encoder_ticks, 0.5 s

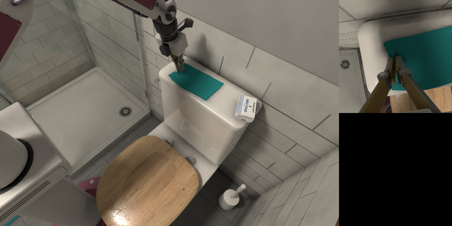R joints 4 47 84 -5 33 -4, 690 -63 21, 28 -7 -96, 5 -99 9, 3. Camera 206 -472 592, 41 40 -82, 69 -72 -1
2096,2586,2999,1988,2422,2005,3

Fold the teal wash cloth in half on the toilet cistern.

2166,2536,2981,2115,2474,1851,1
